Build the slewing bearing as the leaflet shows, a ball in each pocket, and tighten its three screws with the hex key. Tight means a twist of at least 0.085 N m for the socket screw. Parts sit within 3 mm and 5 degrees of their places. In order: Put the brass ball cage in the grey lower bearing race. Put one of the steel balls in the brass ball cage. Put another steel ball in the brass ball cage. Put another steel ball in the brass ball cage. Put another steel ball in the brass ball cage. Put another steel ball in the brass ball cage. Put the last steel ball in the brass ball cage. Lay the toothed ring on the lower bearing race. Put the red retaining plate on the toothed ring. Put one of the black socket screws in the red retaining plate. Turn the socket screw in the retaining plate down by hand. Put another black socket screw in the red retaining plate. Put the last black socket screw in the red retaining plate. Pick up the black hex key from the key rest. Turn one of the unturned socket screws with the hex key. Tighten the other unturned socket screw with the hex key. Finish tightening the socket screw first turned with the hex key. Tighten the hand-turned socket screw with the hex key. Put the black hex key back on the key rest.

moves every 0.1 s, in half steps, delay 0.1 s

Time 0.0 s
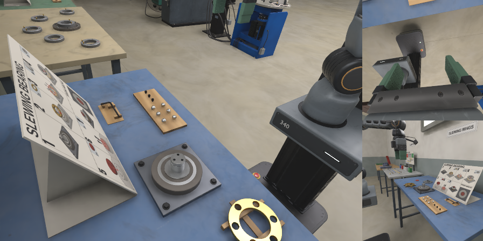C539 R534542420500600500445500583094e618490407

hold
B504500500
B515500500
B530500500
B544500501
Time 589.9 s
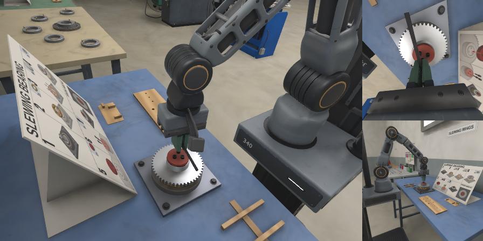C539 R503597343500600500410500456005e564494368

R500500500500460500500
R500500500500464500500
R500500500500476500500
hold
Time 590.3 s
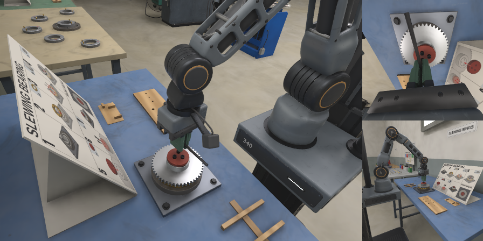C539 R503597343499600500426500433005e564494368

hold
hold
R500500500500484500500
R502500500500468500500
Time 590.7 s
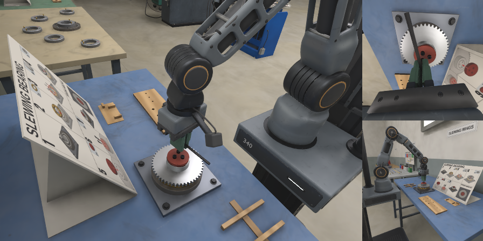C539 R503597343499600500429500430005e564494368

R502500500500466500500
R500500500500470500500
R500498500500478500500
R498498500500484498500
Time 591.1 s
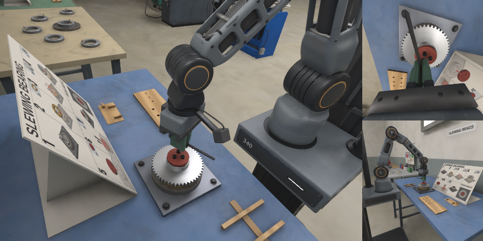C539 R503597343499600500446500416005e565494368

R500500500500490500500
R500500498500492500500
hold
hold
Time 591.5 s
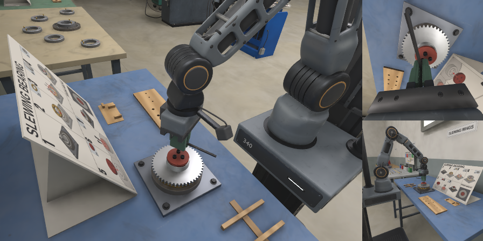C539 R503597343500600500454500411005e565494368

hold
R500502500
hold
R500504500
hold
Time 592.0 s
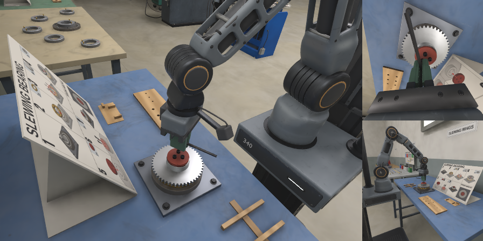C539 R503597343500600500455500411005e564494368

R500504500
hold
R500504500
hold
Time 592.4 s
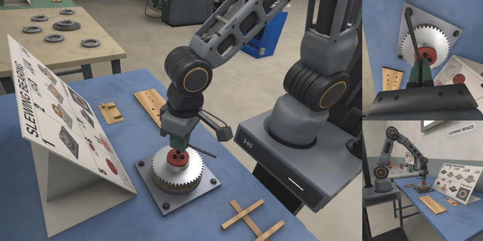C539 R503597343500600500455500411005e564494368

R500502500
R500504500
hold
hold
R500500500
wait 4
R500498500
R500496500
R500494500
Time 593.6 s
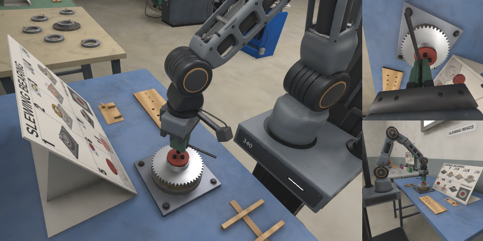C539 R503597343500600500455500411005e564494368

R500494500498500498500
hold
hold
hold
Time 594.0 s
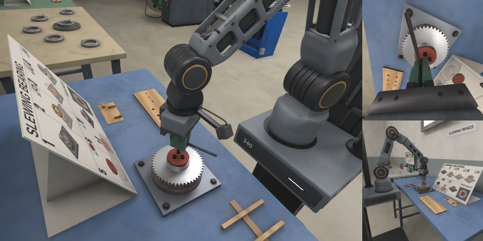C539 R503597343501600499455500411005e564494368

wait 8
R500502500
R500504500
R500506500
R500506500
R500504502
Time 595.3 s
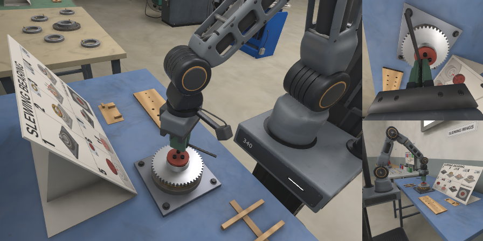C539 R503597343501600499455500411005e564494368

R500504502
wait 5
R500500500
hold
hold
hold
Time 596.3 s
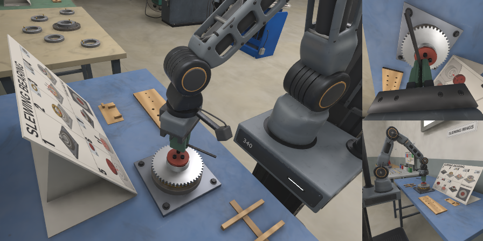C539 R503598343501600499455500411005e564494368

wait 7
R500502500
R500504500
hold
R500504500500504500500
R500504500500510500500
R500504500500514500500
R500504500500516500500
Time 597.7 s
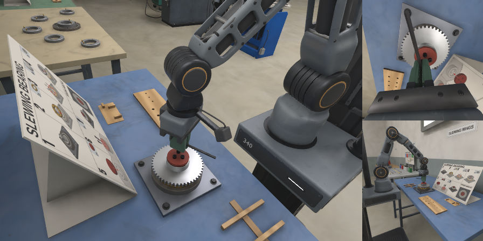C539 R503598343500600499451500413005e564494368

R500504500500518500500
R500504500500518500500
R500504500500518498500
R500504500500516498500
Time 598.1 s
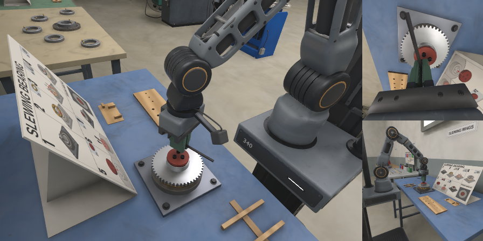C539 R503598343500600499441499420005e564494368

R500504500500516500500
R500504500500518500500
R500504500500518500500
R500504500500518500500
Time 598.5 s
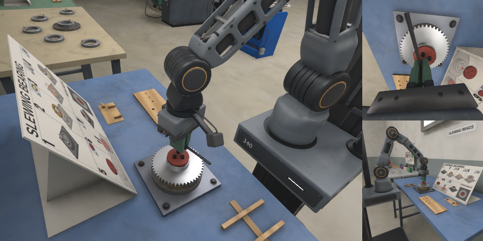C539 R503598343500600499431500427005e564494368

R500504500500516500500
R500502500500516500500
R500504500500518500500
R500504500500518500500
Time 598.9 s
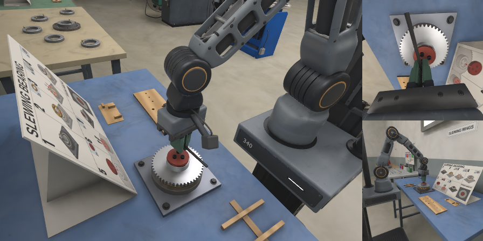C539 R503598343500600499423499436005e564494368

R500504500500516498500
R500504500500516498500
R502504500500518500500
R500504500500518500500
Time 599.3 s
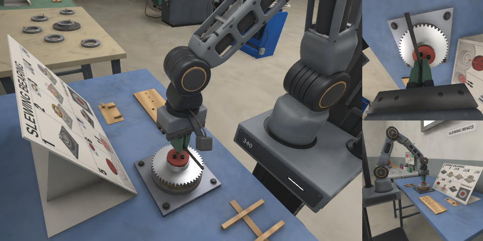C539 R503598343500600499416500446005e564494368

R502502500500516500500
R500504500500516500500
R500504500500518500500
R500504500500518498500
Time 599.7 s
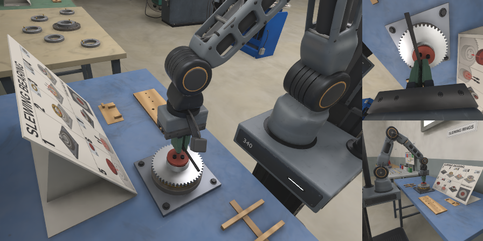C539 R503598343500600499410499457005e564494368

R500504500500516498500
R500504500500516500500
R500504500500518500500
R500502500500518500500
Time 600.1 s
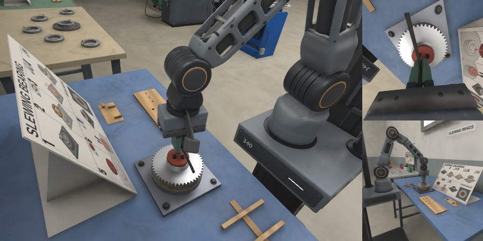C539 R503598343500600499405499468005e564494368

R500504500500516500500
R500504500500516500500
R500504500500518500500
R500504500500518498500
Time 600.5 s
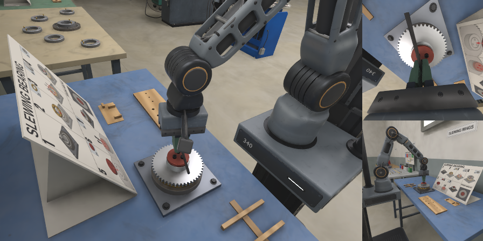C539 R503598343500600499402499480005e564494368

R502502500500516500500
R502504500500516500500
R500504500500518500500
R498502498500518498500
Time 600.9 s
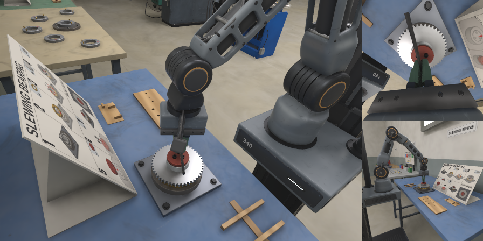C539 R503598343499600499400499492005e564494368

R500502498500518500500
R500502498498516500500
R500504498498516500500
R500504498500518500500
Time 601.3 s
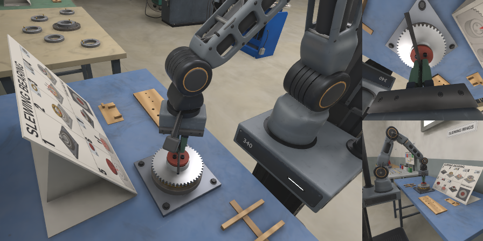C539 R503598343500600499400500504005e564494368

R500500500500494500500
hold
hold
hold
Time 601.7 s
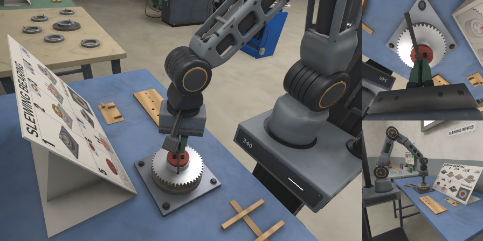C539 R503598343500600499400500503005e564494368

hold
hold
R500502500
R500504500
R500506500
hold
hold
R500504500
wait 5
R500506500
hold
R500508500
hold
R500508500500508500500
R500508500500522500500
R500508500500532500500
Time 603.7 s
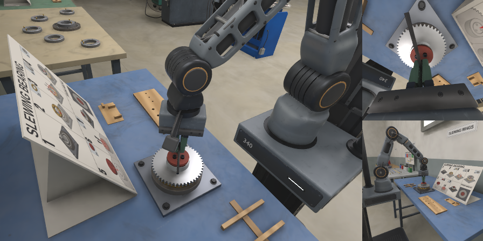C539 R503598343500600499400500505005e564494368

R500506500500536500500
R500508500500536500500
R500508500500536500500
R500508500500538498500
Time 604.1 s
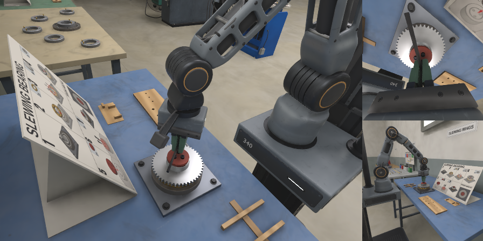C539 R503598343499600499404499529005e564494368

R500508500500538498500
R500506500500538500500
R500508500500536500500
R500508500500536500500
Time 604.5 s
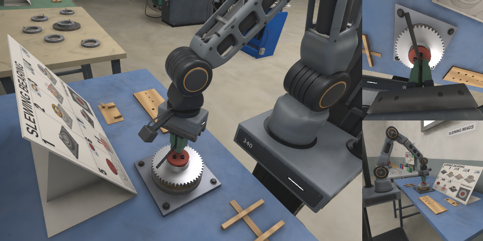C539 R503598343499600499415500553005e564494368

R500508500500536500500
R500508500500538500500
R500506500500538500500
R500508500500538498500
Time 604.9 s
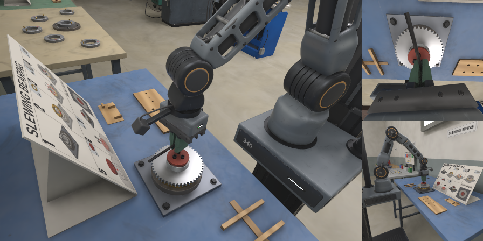C539 R503598343498600499432499573005e564494368

R500508500500536498500
R500508500500536500500
R500508500500538500500
R500506500500538500500
